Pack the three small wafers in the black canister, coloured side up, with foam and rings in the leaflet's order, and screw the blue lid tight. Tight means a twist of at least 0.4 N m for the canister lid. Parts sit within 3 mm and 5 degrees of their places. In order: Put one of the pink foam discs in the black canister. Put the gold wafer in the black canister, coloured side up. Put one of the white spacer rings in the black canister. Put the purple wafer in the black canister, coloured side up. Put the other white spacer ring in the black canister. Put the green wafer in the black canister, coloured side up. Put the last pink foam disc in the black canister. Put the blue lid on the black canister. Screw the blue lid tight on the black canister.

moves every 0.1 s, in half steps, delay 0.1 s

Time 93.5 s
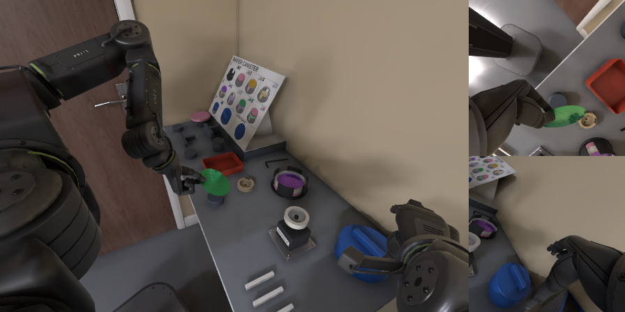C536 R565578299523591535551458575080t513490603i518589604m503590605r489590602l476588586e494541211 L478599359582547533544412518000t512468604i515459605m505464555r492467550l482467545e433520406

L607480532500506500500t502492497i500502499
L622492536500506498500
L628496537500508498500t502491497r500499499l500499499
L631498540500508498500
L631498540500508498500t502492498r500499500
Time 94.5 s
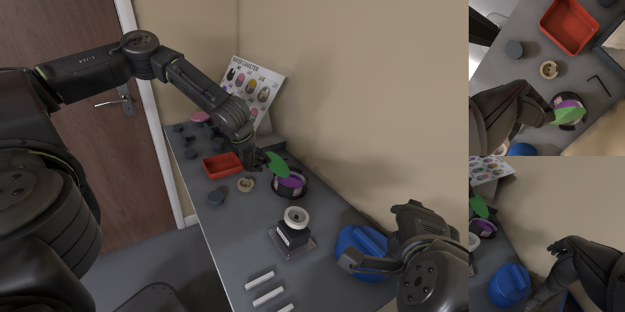C536 R565578299523591535551458575080t513490603i518589604m503590605r489590602l476588586e494541211 L527594373584548525546412514000t512468605i514460605m505463554r492465548l482465543e442528399

L543522516e519572483
L520522507e511552487
L507520502t503491497e506538492
L500518500e500532498
L496514501
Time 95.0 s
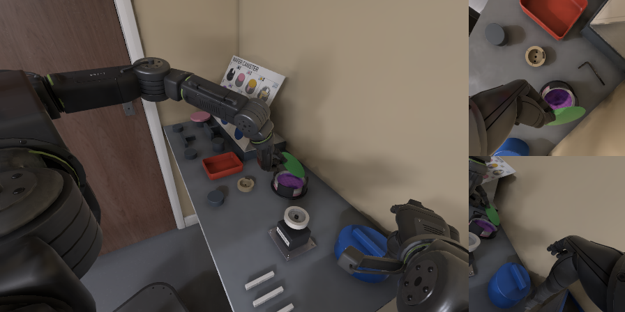C536 R565578299523591535551458575080t513490603i518589604m503590605r489590602l476588586e494541211 L537598376585548523546412514000t512468605i514460605m505463554r492465548l482465543e446541396

L496508501
hold
hold
hold
L498506499502502500500
L497512497e501520496
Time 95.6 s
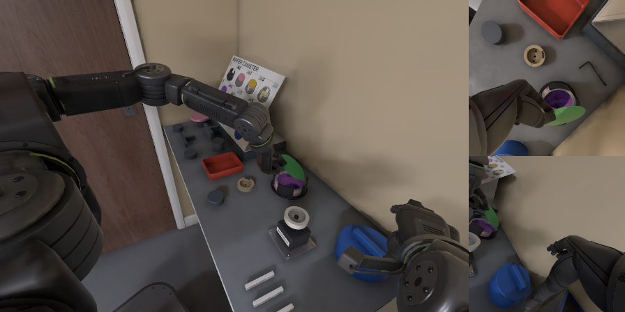C536 R565578299523591535551458575080t513490603i518589604m503590605r489590602l476588586e494542211 L537600376585547523545412513000t513468605i514459605m505463554r492465548l482465543e446544396

L499520496502502500500e501530494
L501526498e500536492
L501528498e503536489
L501530498e500538490
L496534499e498540492
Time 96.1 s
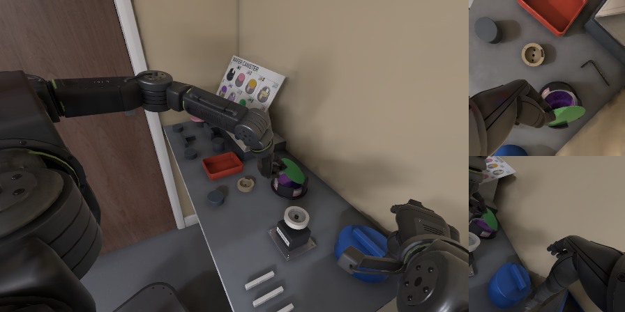C536 R565578299523591535551458575080t513490603i518589604m503590605r489590602l476588586e494541211 L538604376585547523545412512000t513468604i514459605m505463554r492465548l482465543e446549395

L492536500e495544495
L490536500e493546496
L489534498e493540496
L490530500
L492522500t502494498i500502499
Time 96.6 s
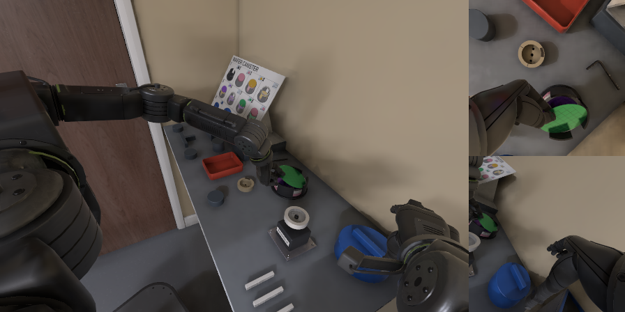C536 R565578299523591535551458575080t513490603i518589604m503590605r489590602l476588586e494541211 L537611375585547523545412512000t513468604i514459605m505463554r492465548l482465543e445558394

Lt500498499i500501500
L496502499t499500500i500499500
Lt500501500
Li500498501
Lt500501500i499497501
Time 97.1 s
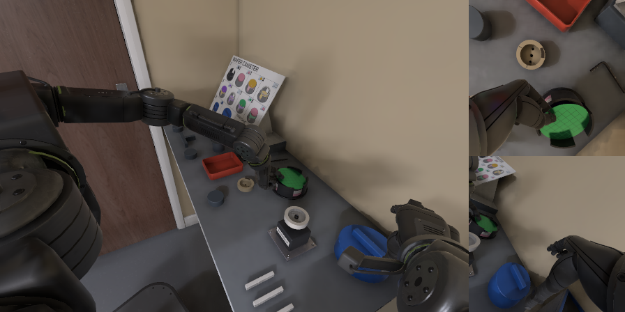C536 R565578299523591535551458575080t513490603i518589604m503590605r489590602l476588586e494541211 L536614375585547523545412512000t512470605i514459605m505463554r492465548l482465543e444560394

Lt501504499i499492501m500500501r500500501l500500501
Lt500505499i498490500m500501504r500501504l500502502
Lt500502500i499493500m500501506r500500503l501502503
Lt500499500i500497499m500500506r500500503l500501502
Lt500496501m500500502r500500503l500500502
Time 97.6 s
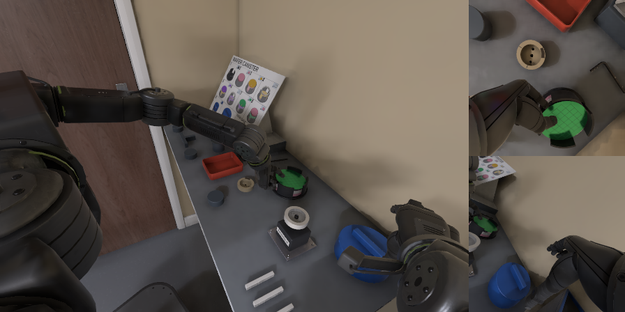C536 R565578299523591535551458575080t513490603i518589604m503590605r489590602l476588586e494541211 L536614375585547523545412512005t513474604i513451606m505464558r492466551l482467545e444560394

L496498499t500497500m500500502r500500502
L489498498r500500502l500500501
L483498498m500500502l500500501
L476500496l500500501
L471496493r500501501l501500501
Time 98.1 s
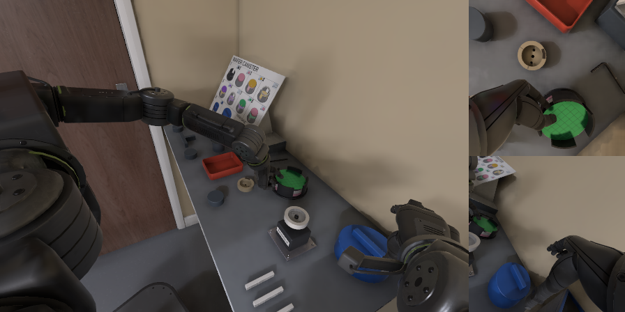C536 R565578299523591535551458575080t513490603i518589604m503590605r489590602l476588586e494541211 L536614375585547523545412512001t513471604i513450605m505464562r492465554l482467548e444560395

L465484492l501500501
L463464493500498500500t500503500i500497500l500500501
L466440494500496500500l500500501e488460528
L466424502500492500500t500503500l500500501e494440526
L461428518500490500500i499499500e484430535
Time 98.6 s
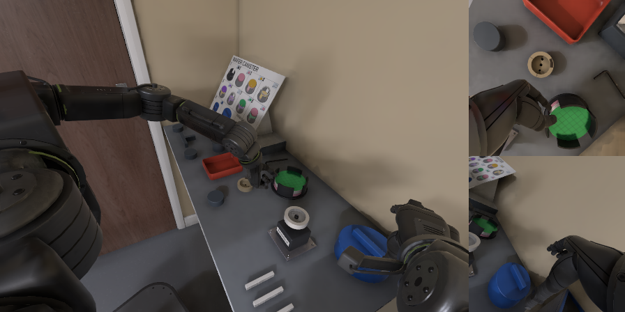C536 R565578299523591535551458575080t513490603i518589604m503590605r489590602l476588586e494541211 L529610374585547524545412512004t513473604i513448605m505463562r492466556l482467549e441557400

L451444543500490500500e468430547
L437464571500490500500e449448560
L424480595499488502500e430468569
L417490607499486502500e415480572
L415496614499486502500
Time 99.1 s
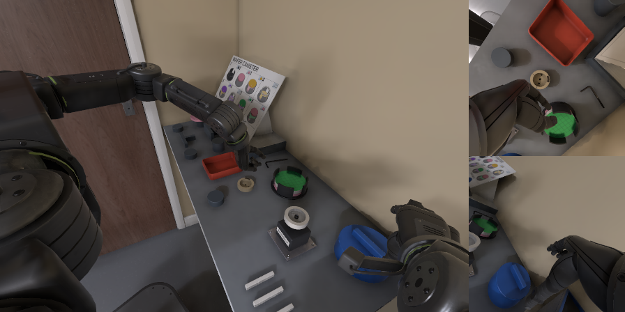C536 R565578299523591535551458575080t513490603i518589604m503590605r489590602l476588586e494541211 L519599383584546529544411515006t513474604i513448605m505463563r492466556l482467550e433546411

L413498614500486500500
L413498614500486500500
L413498614500486500500
L413498616500486502500
L413498616500488502500
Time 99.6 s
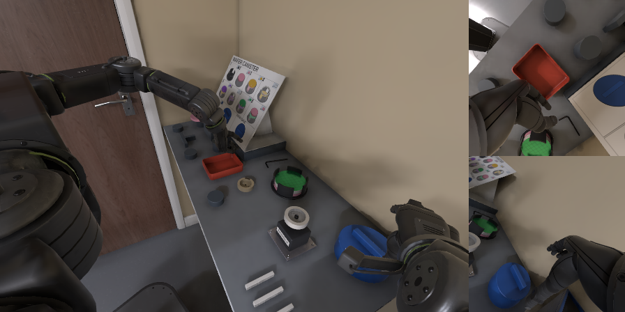C536 R565578299523591535551458575080t513490603i518589604m503590605r489590602l476588586e494542211 L502599406580547537542412520006t513474604i513448605m505463563r492466556l482467550e413544424

L413498614500488502500
L415496614500486500500
L415496614500486500500
L415496614500486500500
L413498614500486500500
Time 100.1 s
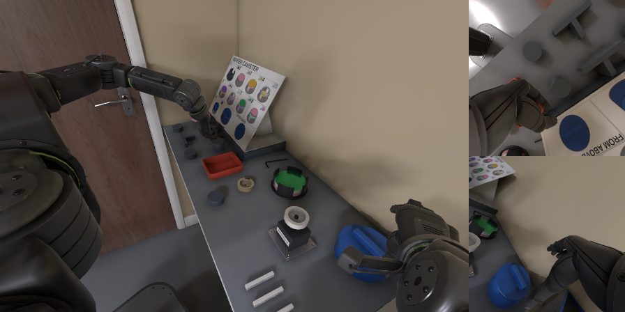C536 R565578299523591535551458575080t513490603i518589604m503590605r489590602l476588586e494542211 L485598430577547544541412524006t513474604i513448605m505463563r492466556l482467550e392544430

L413498614500486502500
L413498614500486502500
L413498614500486500500
L415498614500486500500
L415498614500486500500
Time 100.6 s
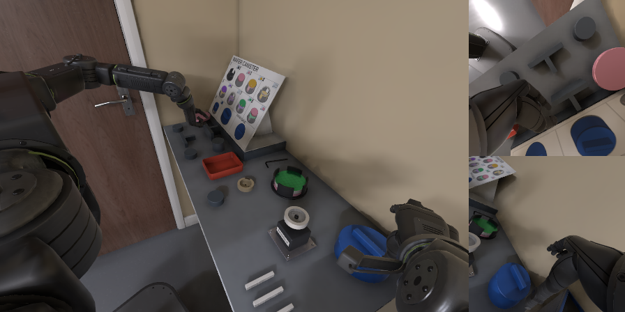C536 R565578299523591535551458575080t513490603i518589604m503590605r489590602l476588586e494542211 L468598453572548550539412528006t513474604i513448605m505463563r492466556l482467550e375544430

L416500611500488500500
L418502604500488500500e461496493
L426506594500490500500
L443514572500490500500
L462522548
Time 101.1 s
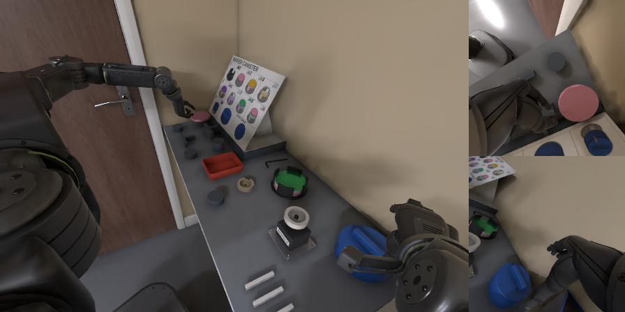C536 R565578299523591535551458575080t513490603i518589604m503590605r489590602l476588586e494542211 L452599476568548556537412531006t513474604i513448605m505463563r492466556l482467550e366544429

L480524526
L490518511
hold
L498504499
hold
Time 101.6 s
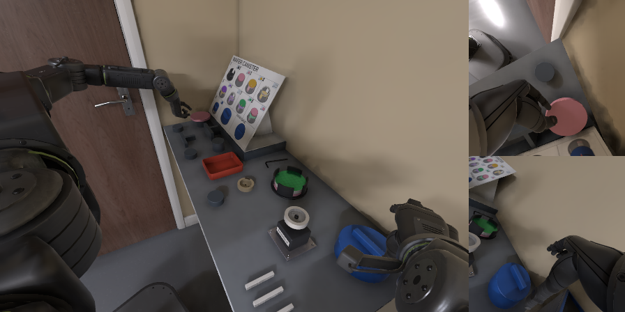C536 R565578299523591535551458575080t513490603i518589604m503590605r489590602l476588586e494542211 L447603482566548558536413533006t513474604i513448605m505463563r492466556l482467550e365545429

hold
hold
L497512497t500504500i500496500
L497526495502498501500t500505500i500494500
L494540493i500495500
L492544492
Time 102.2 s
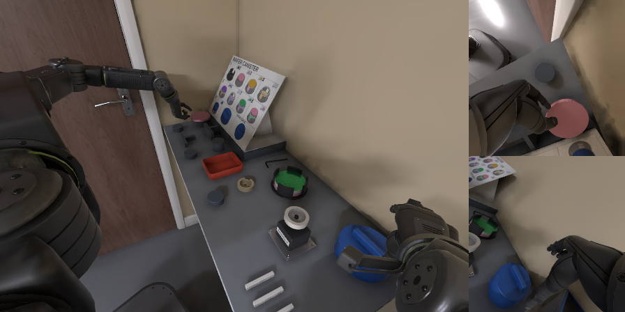C536 R565578299523591535551458575080t513490603i518589604m503590605r489590602l476588586e494542211 L447605482566548558536412532011t513477604i513444605m505463563r492466556l482467550e365546429

L495540497500500500500t500501500
L500530502
L514520513
L524512521
L526506522
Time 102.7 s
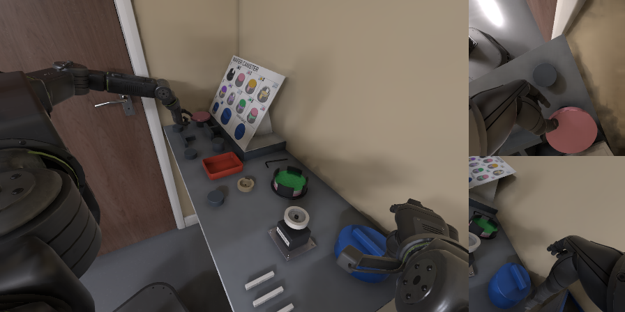C536 R565578299523591535551458575080t513490603i518589604m503590605r489590602l476588586e494542211 L447612482565548558536412532014t512479604i513442605m505463563r492466556l482467550e367548429

L521504518t500498500i500502500
L513500511t500495499i500504499m500500499
L505498505t500498500i500502500m499500500
L500496502t500496500i500504500m499500500
L498494499m500500501
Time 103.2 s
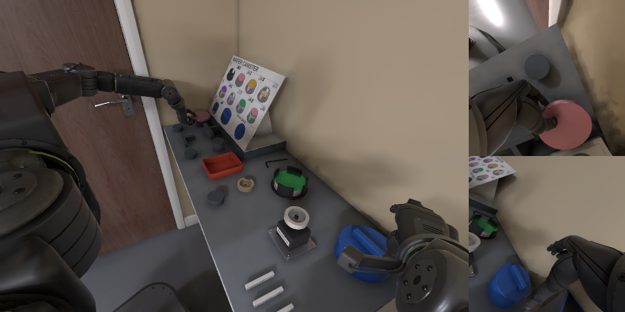C536 R565578299523591535551458575080t513490603i518589604m503590605r489590602l476588586e494542211 L451613486565549558536413532009t513476604i513445605m505463562r492466556l482467550e373550430

Lt500497500i500504500
Lt500497500i500504500
Lt500497500i500504500
Lt500496500i501505500
Lt500497499i500504499m500500499
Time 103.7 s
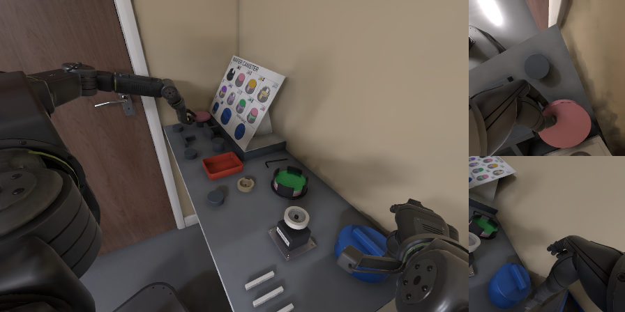C536 R565578299523591535551458575080t513490603i518589604m503590605r489590602l476588586e494542211 L451612486565548558536412532004t513473604i513449606m505463563r492466556l482467550e372549430

Lt501492497i501508497m500500498r500500498l500500499
L498494500t501489496i502510496m500500497l501500498
L498484500i501508497m500500497r500500497
L496468499i501509497m500500497l501500498
L493452498500502500500i501508497m500500497r500500498l500500498
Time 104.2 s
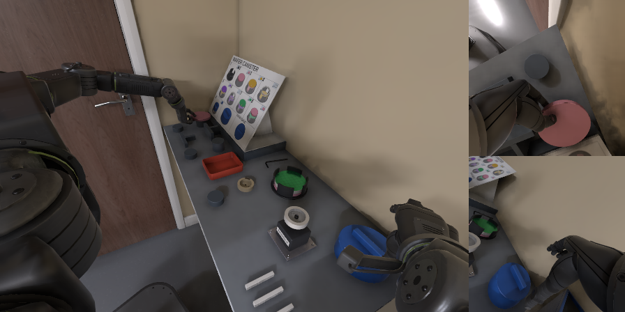C536 R565578299523591535551458575080t513490603i518589604m503590605r489590602l476588586e494542211 L451612486565548558536412532002t513472604i513451605m505463560r492466553l482467548e372549430

L490432494500504500500t501491498r500500498l500500498e486470501
L489412488499508502500m500500497r500500498l500500498
L492408477499510502500
L503422460499510502500i501506498m500500498r500500498l500499498
L519444436499510502500m500500498r500500498
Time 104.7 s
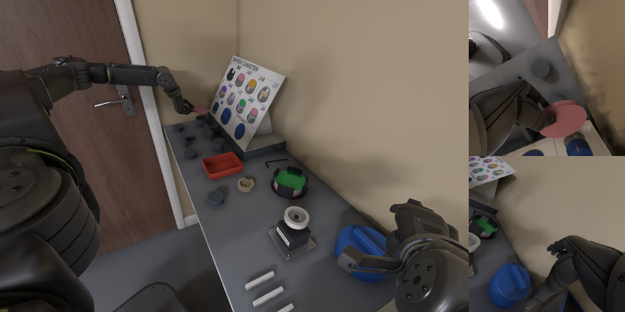C536 R565578299523591535551458575080t513490603i518589604m503590605r489590602l476588586e494541211 L450598484567549556538413531001t512472604i513452605m505463556r492467550l482467545e368544429

L536468411499510502500m500500498r500499498
L547484390499512502500l500499499
L554494378499512502500
Re502502501 L557498371499512502500e528492505
L558500368499512502500m500499499r500499499e536490506
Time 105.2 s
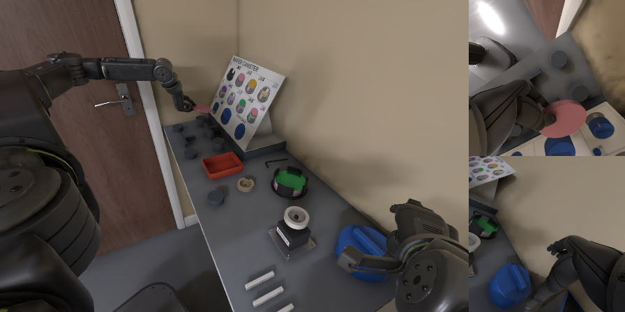C536 R565578299523591535551458575080t513490603i518589604m503590605r489590602l476588586e494541211 L456591467570551551542414529001t513471604i513452605m505463554r492466548l482465543e367541429

L558500368497512503500
L558500368497512503500
L558500368497512503500
L558498368499512502500r499499499e571490503
Re504500501 L558498368497512503500e582480500
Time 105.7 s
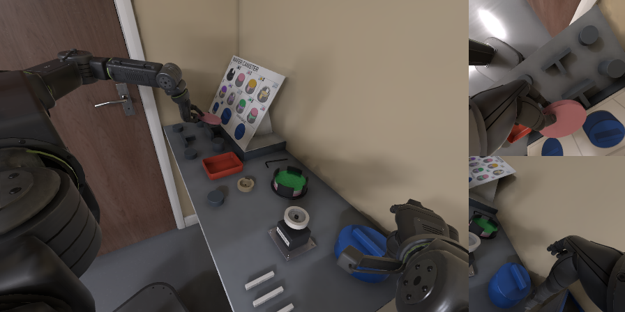C536 R565578299523591535551458575080t513490603i518589604m503590605r489590602l476588586e494542211 L469591440572553545546415526002t513471604i513452605m505462553r492465547l482465543e377540430

L557498371499512502500e593468494
L559498372497512503500e602460487
L564500375499514502500e610462479
L576498382497514503500e620460469
L584500391497514503500e622466460
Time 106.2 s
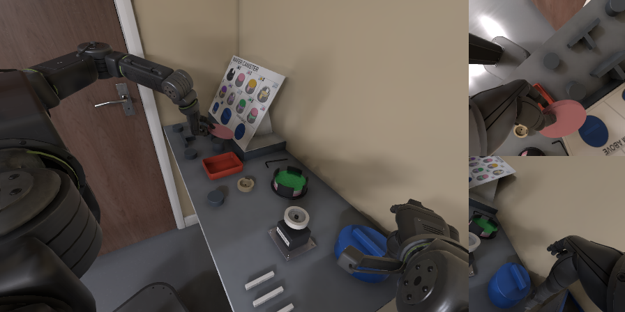C536 R565578299523591535551458575080t513490603i518589604m503590605r489590602l476588586e494542211 L481591414575555538549416523002t513471604i513452605m505462553r491464547l482465543e396534429

L597498402497512503500e624478451
L606498412498512500500e622494443
L615498422498512500500e618504436
L619498430498512500500
L624498435498512500500
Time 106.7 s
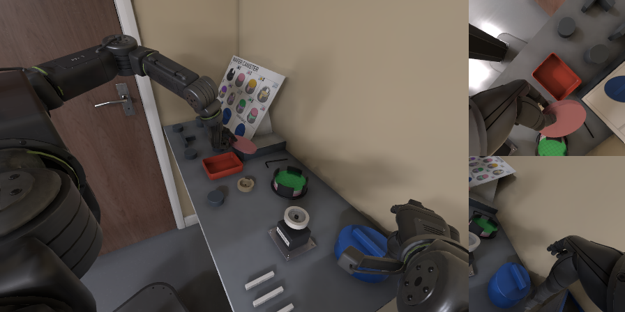C536 R565578299523591535551458575080t513490603i518589604m503590605r489590602l476588586e494542211 L502591394576557531553418520002t513471604i513452605m505462553r491464547l482465543e421530419

L625498439498512500500
L622498441498512500500
L616500445498512500500
L596506454498510500500
L572514466
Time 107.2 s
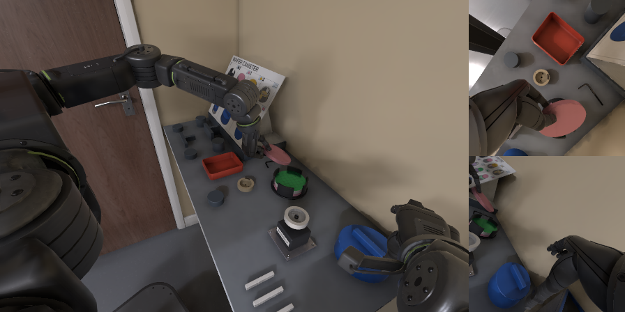C536 R565578299523591535551458575080t513490603i518589604m503590605r489590602l476588586e494542211 L527591381577559524556419517002t513471604i513452605m505462553r491464547l482465543e442535401

L542518479500506498500e534538453
L520520491e517536475
Re502496501 L506518499t502491497e508532490
L499518502
L497512503
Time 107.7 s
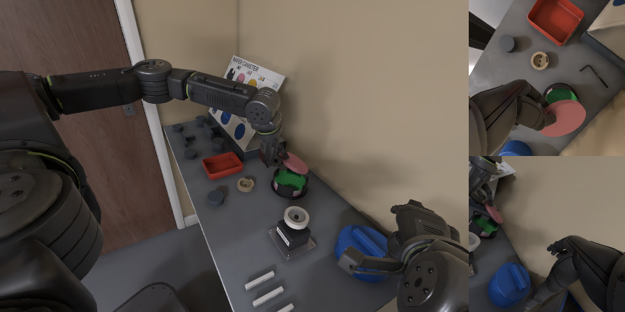C536 R565578299523591535551458575080t513490603i518589604m503590605r489590602l476588586e494542211 L538595376578559521557419515002t513471604i513451605m505462553r491464547l482465543e449541392

L496508501
hold
hold
hold
L498510500
L500522500
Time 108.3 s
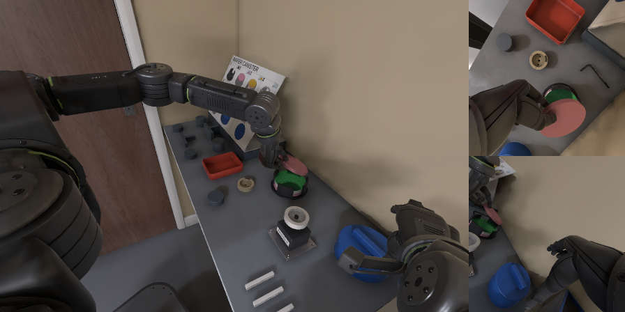C536 R565578299523591535551458575080t513490603i518589604m503590605r489590602l476588586e494541211 L538597376578559521557419515001t513470604i513451605m505462553r491464547l482465543e448543392

L500532500
L500538500
L498540500
L498540500e502540489
L496538499
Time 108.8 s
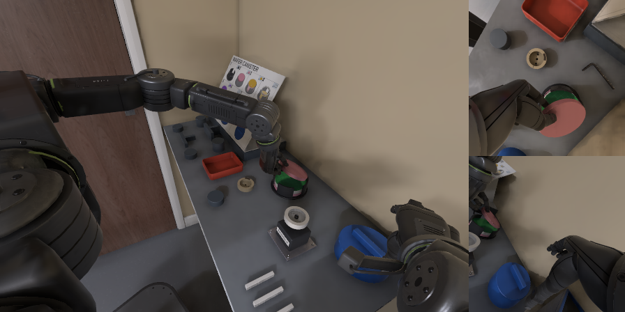C536 R565578299523591535551458575080t513490603i518589604m503590605r489590602l476588586e494541211 L538603376578559521557419515001t513470604i513451605m505462553r491464547l482465543e449547390

L494534499
L494530499
L494528499
L496524499
L496518501t501495498i501506498
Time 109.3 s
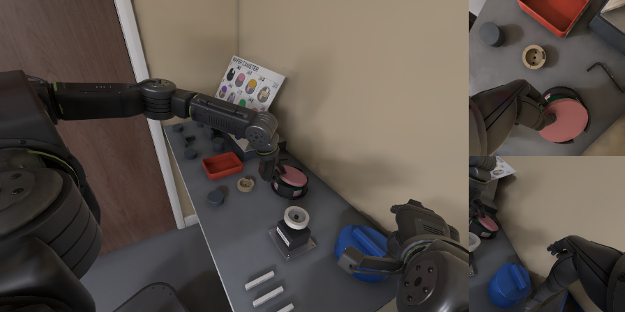C536 R565578299523591535551458575080t513490603i518589604m503590605r489590602l476588586e494541211 L538610376578559521557419515001t514470604i513450605m505462553r491464547l482465543e449553390

Lt500499500i500501500
L496500501t500502500i500499500
Lt500502501i500499500
Lt500503500i500499499
Lt500503500i500498500
